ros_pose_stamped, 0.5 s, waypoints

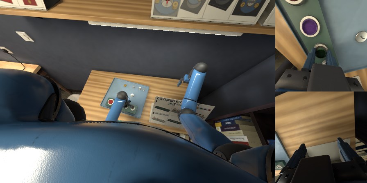R 574 -277 211, 0 0 -100, 0 -100 0, 94. L 326 190 64, 0 0 -100, 82 -57 0, 33. Base. Camera 91 16 892, 44 11 -89, 25 -97 0
right_pose: {position: {x: 0.5744, y: -0.2770, z: 0.2114}, orientation: {x: 1.000, y: 0.000, z: 0.000, w: 0.000}}
right_gripper: {position: 0.0940}
left_pose: {position: {x: 0.3258, y: 0.1895, z: 0.0642}, orientation: {x: -0.885, y: -0.465, z: -0.003, w: 0.001}}
left_gripper: {position: 0.0330}
base: {forward: 0.0000, left: 0.0000, turn_left: 0.000}

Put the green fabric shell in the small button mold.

right_pose: {position: {x: 0.5748, y: -0.2771, z: 0.2112}, orientation: {x: 1.000, y: 0.000, z: 0.000, w: 0.000}}
left_pose: {position: {x: 0.3251, y: 0.1897, z: 0.0601}, orientation: {x: -0.885, y: -0.465, z: -0.003, w: 0.000}}
left_gripper: {position: 0.0271}
base: {forward: -0.0001, left: 0.0000, turn_left: 0.000}
